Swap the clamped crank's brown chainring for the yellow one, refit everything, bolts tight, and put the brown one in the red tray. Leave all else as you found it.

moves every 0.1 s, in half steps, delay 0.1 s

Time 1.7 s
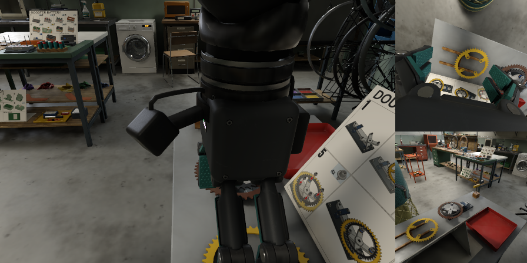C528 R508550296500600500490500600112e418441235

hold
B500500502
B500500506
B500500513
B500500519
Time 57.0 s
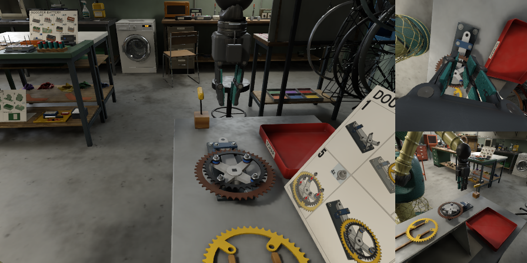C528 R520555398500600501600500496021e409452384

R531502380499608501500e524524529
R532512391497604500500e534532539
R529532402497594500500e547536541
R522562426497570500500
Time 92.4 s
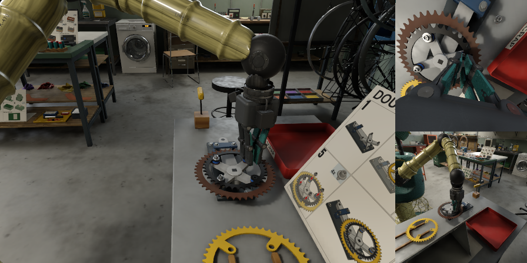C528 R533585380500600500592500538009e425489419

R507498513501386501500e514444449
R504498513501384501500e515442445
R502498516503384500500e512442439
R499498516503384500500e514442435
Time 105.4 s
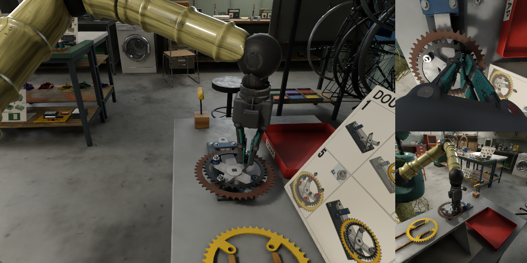C528 R531585380500600500600500493009e424496424

R513500504500388500500e511448463
R510500507501390499500e511448460
R510500510503390500500e511448457
R509500511501386501500e512446453
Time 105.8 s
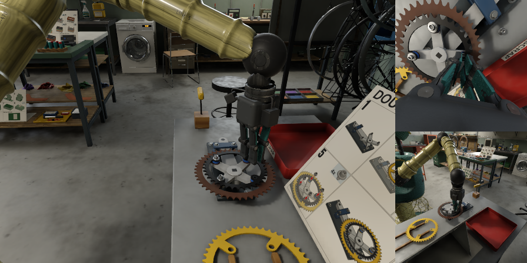C528 R534585380500600500579500562009e426488418

R506500514500384500500e512442448
R503500514500384500500e511440443
R499500516501384501500e514442438
R496500516501384501500e515442433
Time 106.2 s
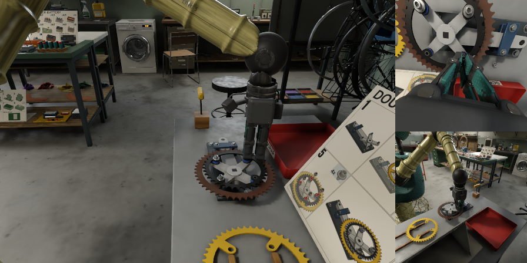C528 R535585384500600499492501600009e429473404

R493500513504384501500e515442428
R490500513503384503500e518442422
R487500510501384501500e520444416
R486500509501384501500e523446411
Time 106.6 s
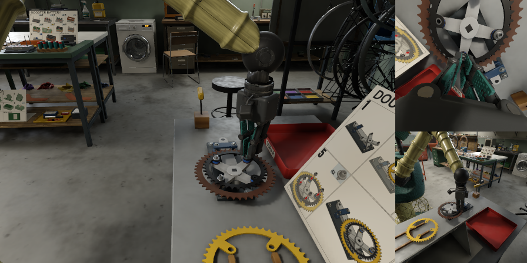C528 R533585386501600499417501556009e432462389

R484500504501384501500e527450406
R484500502503384503500e530454401
R484500499503384503500e536460395
R484500496501384501500e539466392
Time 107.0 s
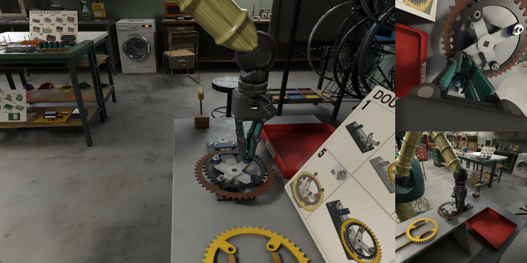C528 R530584387501600499404501471009e438452369

R487500493501386501500e541472389
R489500489501386504500e547480386
R491500489500390503500e547488392
R496500490501410501500e540494411
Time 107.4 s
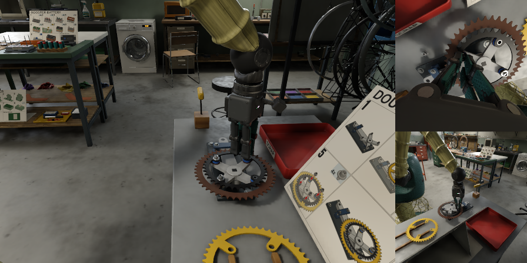C528 R528584385501600499460500408009e446447346

R499500493501438501500
R499500496500468503500
R500500500
hold
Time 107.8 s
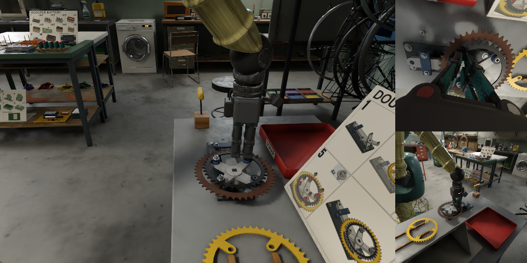C528 R528584384500600500489500401009e450447338

hold
R500500506500536500508
R502500510500572500500
R504500513500596500500e463506589
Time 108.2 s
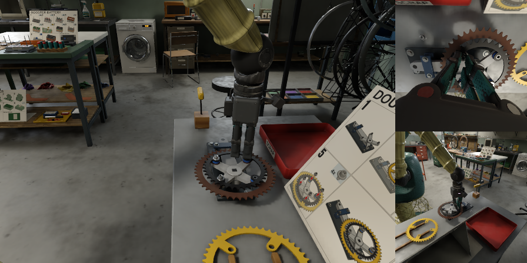C528 R528584385500600500463500407017e448447344

R509500511500608500500e457512604
R510500510500614500500e459520608
R511500508499616499500e461526605
R513500504499614499500e466532601
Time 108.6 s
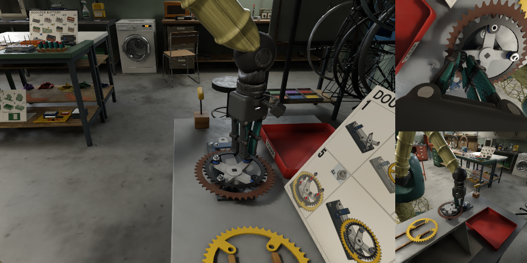C528 R530585387499600500410500457017e441450361

R514500500500614500500e468538598
R514500497500614500500e473544594
R513500496500614500500e477548589
R511500491499616499500e478550585
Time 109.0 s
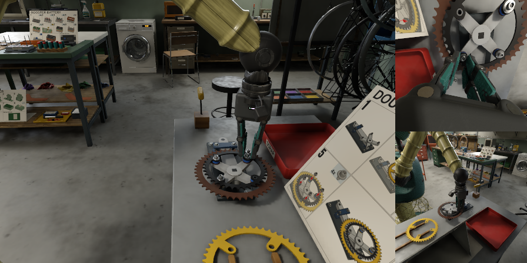C528 R533584386500600500414499551017e433461387

R510500490499616499500e481554579
R507500487500614500500e485556572
R504500487500614500500e486556568
R501500487500614500500e488556564
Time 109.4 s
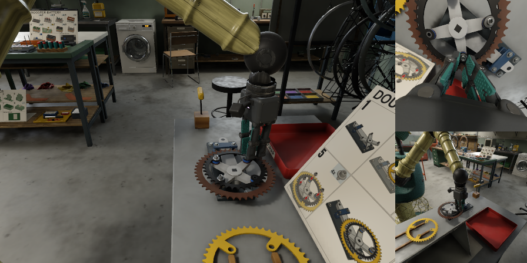C528 R535584384500600500485500599017e429472403

R498500487500614500500e489556559
R496500484500614500500e489556554
R491500486500614500500e488554550
R489502489499614501500e488554547
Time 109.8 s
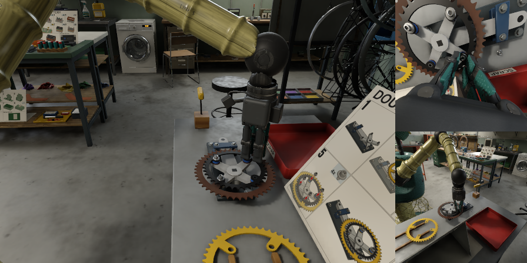C528 R534584381500600500566500575017e427484415

R489500492499612501500e489552543
R487500496500610500500e486552540
R486500497500608500500e486550537
R486500500500608500500e486550534
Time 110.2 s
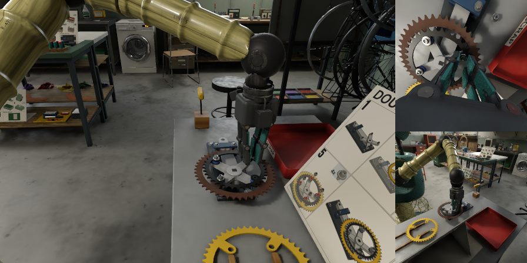C528 R532584380500600500599500511017e425493422

R487500502500606500500e486548531
R487500504500604500500e488546530
R489500509500604500500e488546527
R490500510499596501500e492542523
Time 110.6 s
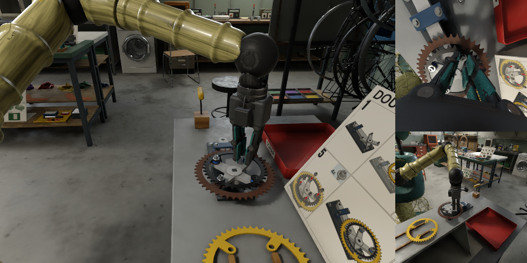C528 R529584381500600500570500429017e421506431

R493500507499580501500e494534517
R496500504500556500500e497522511
R497500503500528500500
hold
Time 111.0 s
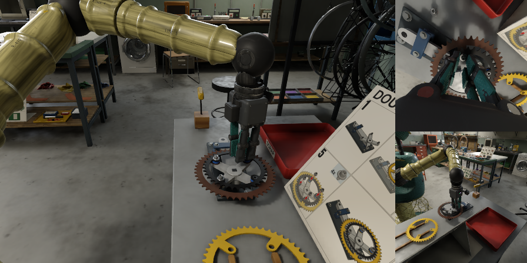C528 R528584382500600500534500406017e420511433

R500500500
hold
R500500497500484500491
R503500494500452500500e506480489
R506500491500422500500
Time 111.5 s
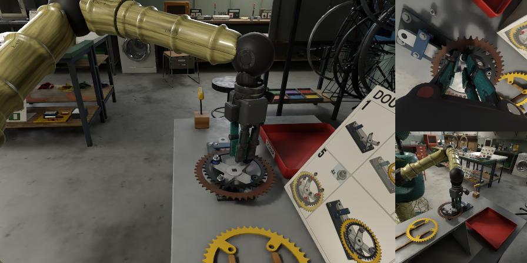C528 R528585382500600500543500410014e420509432

R508500491500404500500e511460477
R510500493500398500497e513460476
R511500494500396500500e512456473
R513500496501396501500e515454470
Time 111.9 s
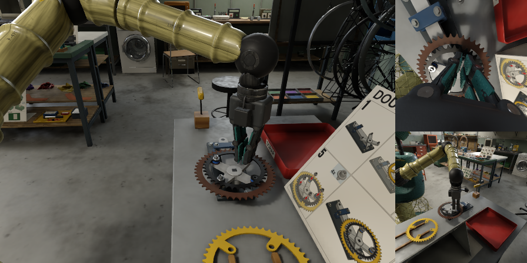C528 R530585380500600500592500460008e423500427

R513500498500394500500e514454469
R513500501501390499500e512450465
R513500504501390499500e512448462
R511500506500390500500e512448459
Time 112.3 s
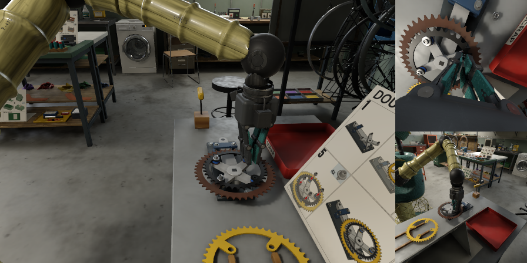C528 R533584380500600500592500540008e426489419

R510500510500388500500e511448455
R507500513500386500500e511446452
R504500513501386499500e509444448
R502500516503386500500e511442443
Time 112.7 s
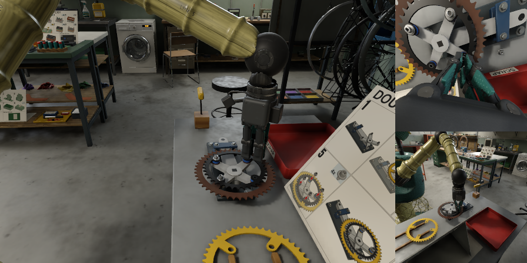C528 R535584382500600499530501595008e428478409

R497500514501386501500e512444439
R494500514501384501500e512442433
R492500511501384501500e515442428
R490500510503386500500e516444423
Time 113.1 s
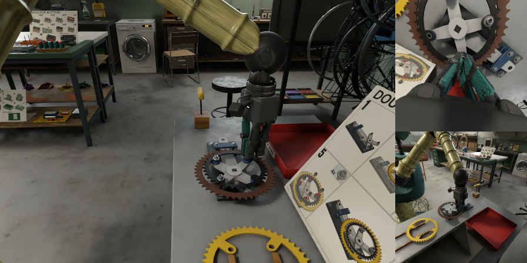C528 R534584385500600499446500584008e431466395

R487500507503386500500e519446418
R486500506500384500500e522450412
R484500502500384500500e525454406
R483500500500386500500e529458402
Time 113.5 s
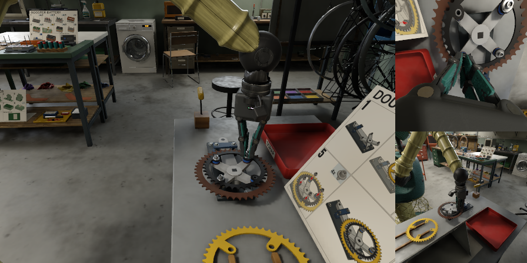C528 R532584387500600499401500512008e435455377

R484500496501386501500e534462399
R486500492501386501500e537470396
R487500490500386500500e540476394
R489500489500386500500e543484394
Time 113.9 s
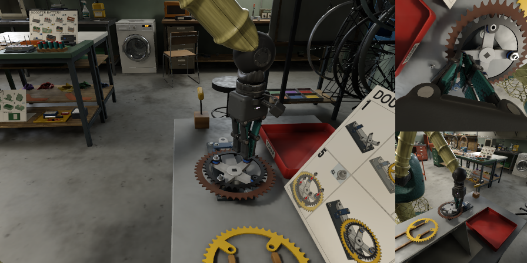C528 R529584386500600500427500431008e443448354

R493500490501402501500e540492408
R496498490500426503500
R497496494499458501500
R499492499500486500500
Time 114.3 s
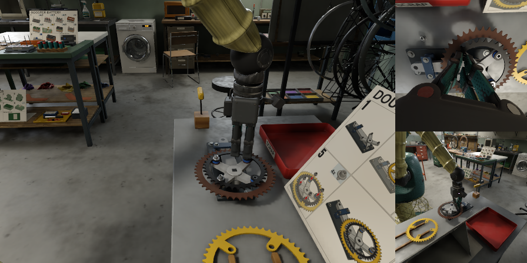C528 R528584384500600500485500401008e449447339

R499486501500498500500
R497480500
R500484500
hold
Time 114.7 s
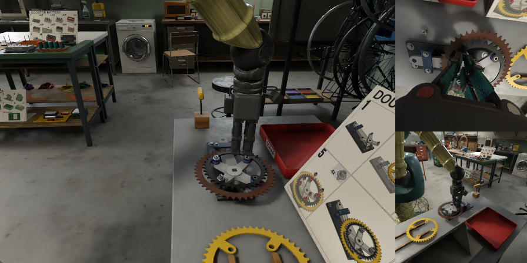C528 R527581384500600500488500401008e448446337

R500500500
hold
R499498501500502500500
R500490508500528500500
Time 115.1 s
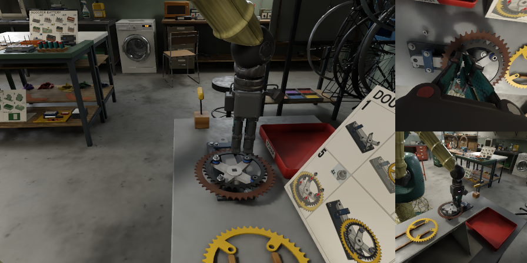C528 R528581384500600500488500401008e447446338

R504482518500562500500e465498564
R509482537500590500500e457508601
R513490555500606500500e460522623
R519498561500612500500e466534632
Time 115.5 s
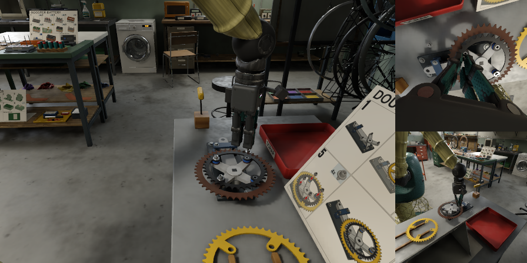C528 R529578389500600500440500420008e440448357

R523502559499612499500e467544630
R523500556500612500500e470552622
R522498555500614500500e474558615
R523500551500614500500e476562608
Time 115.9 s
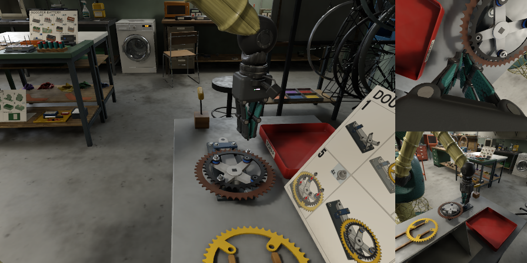C528 R534578401500600500402500483008e434456378

R523502548500612500500e480564598
R520502545500610500500e482564586
R519500541499610499500e484564577
R516508538499608499500e486566571
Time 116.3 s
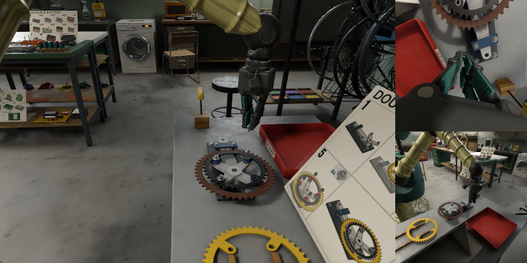C528 R539578413499600500429500571008e429473404

R514522537501606499500e492568565
R510550527501582499500e503562554
R504582513500544500500e514554539
R503586503500518500500
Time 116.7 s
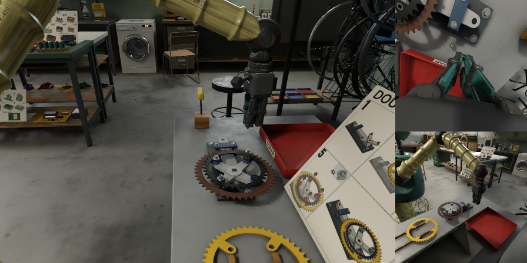C528 R542586420500600500489500599008e430487416

R500568500
R497536500
R497512500
hold
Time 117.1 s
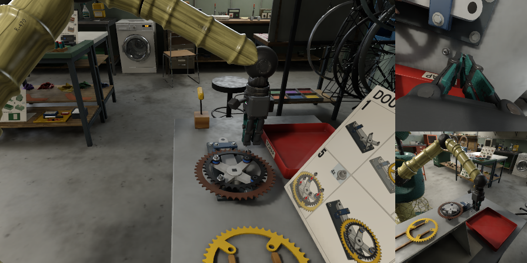C528 R542598420500600500494500600008e432491418

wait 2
R499500499
hold
R500502500
R500504500
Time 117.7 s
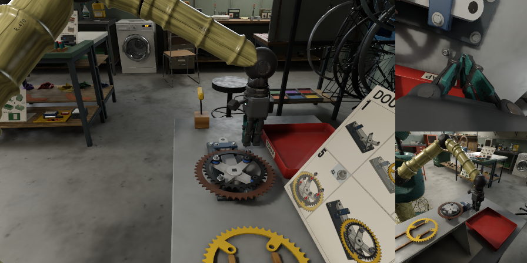C528 R542599420500600500494500600008e433491418

R499504501
R499504501
R500500500
hold
hold
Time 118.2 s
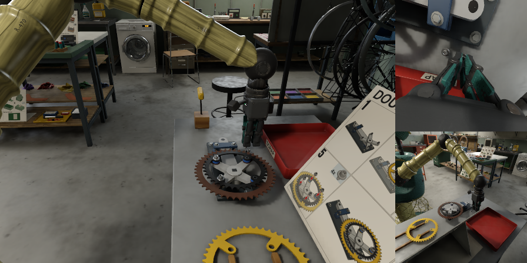C528 R542599420500600500494500600008e433491418

hold
hold
hold
R499498501
hold
hold
R499498499500500500513
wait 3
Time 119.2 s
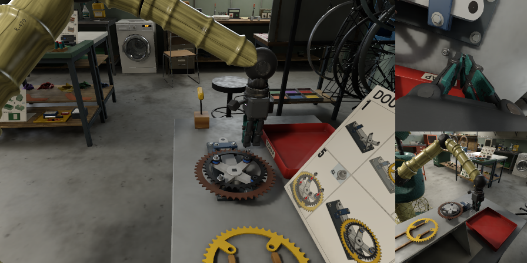C528 R542599420500600500494500600008e433490418

hold
hold
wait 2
R500498500
R500490500
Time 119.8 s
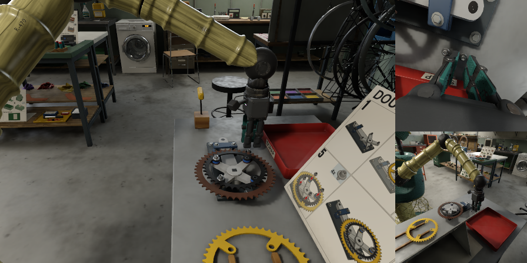C528 R542599420500600500494500600021e433490418

R500476500
R499450499
R496428496500508500500e477476489
R486426477500538500500e473460479
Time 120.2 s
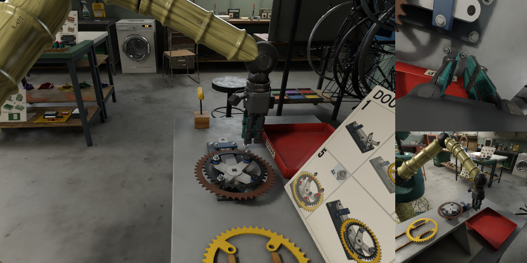C528 R542591420500600500494500600021e430486416

R476438456500572500500e473442462
R464462440500596500500e466464481
R457486435500606500500e453500513
R456500445499604501500e463492503
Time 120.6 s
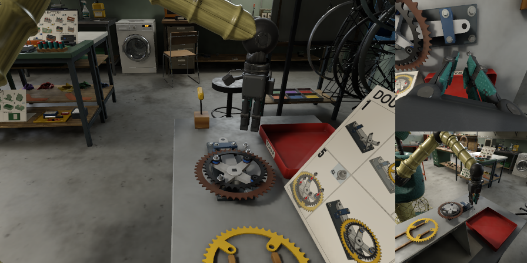C528 R537580411500600500541499591021e424479411

R459500448499598501500e480454463
R458498445500594500500e490432436
R457498449500594500500e489430431
R456500457500594500500e485446444
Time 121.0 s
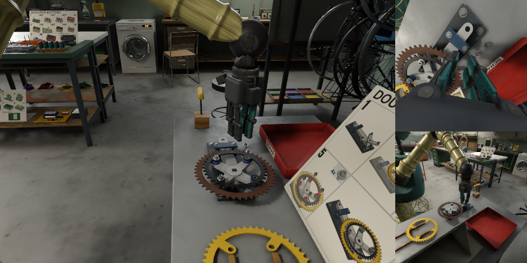C528 R526580397501600500596499530021e418467401

R456500459499592501500e484456451
R456500459499592501500e483462455
R457498458500594500500e481464456
R459500462500594500500e480470463
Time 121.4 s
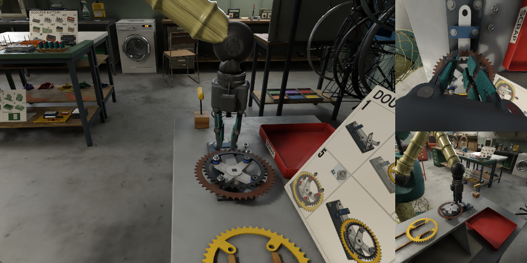C528 R517580388500600500592500460021e414458391

R463502466500588500500e483478472
R467512471501578501500e487486482
R476518479500556500503e498492487
R487518490499526501500e507496493
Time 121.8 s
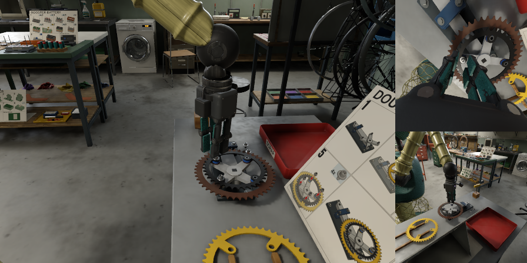C528 R510581382501600501556500417021e411455387

R497516497499506501493
R500512500
R500506500500500500500
hold
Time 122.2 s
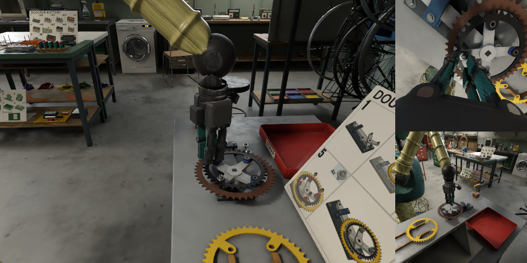C528 R508585380500600500546500411017e413455386

hold
hold
hold
hold
R503498497500466500491
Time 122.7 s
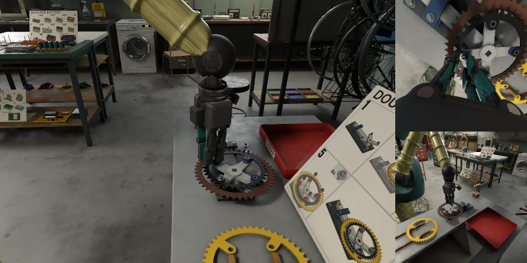C528 R508585380500600500545500411017e413455386

R507498493500428500500
R510500490500404500500
R511500491500390500497e551460396
R513500496500386500500e558464389
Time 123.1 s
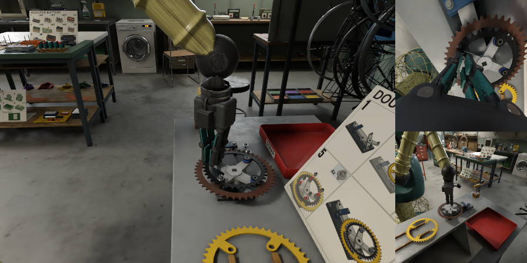C528 R510585379500600499591500459009e421447369

R514500497501384501500
R513500501501384501500
R513500504501384501500
R511500508501384499500e563496396
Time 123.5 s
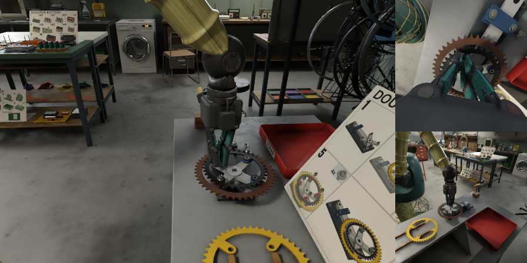C528 R514585379500600499590501544009e434443348

R510500510503384500500e564502395
R507500513501384501500e566510399
R503500514501384501500e567516400
R500500514503384500500e566522402
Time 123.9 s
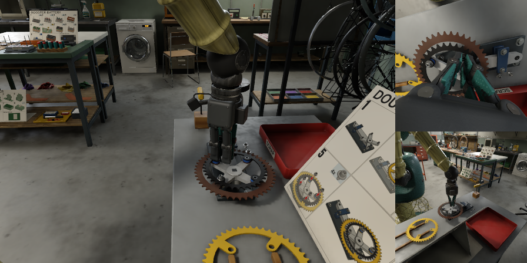C528 R516585381500600499522501598009e447444327

R497500514503386500500e567528403
R494500514501388501500e563532413
R493500513501388501500e545526443
R490500510503392503500e522514472
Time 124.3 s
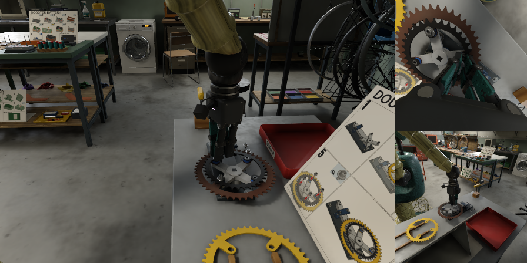C528 R515585384501600499449501586009e457449313

R489500509501394501500e508506489
R487500507501396501500e499500499
R486500503501398501500e493496504
R487500502500400500500e489492509
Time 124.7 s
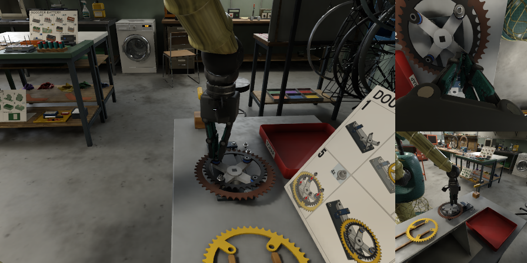C528 R512585386500600500401500513009e459450310

R487500499500404500500e486492511
R487500496500408500500e480490514
R490500493500410500500e479488516
R491500492499410501500e478488520
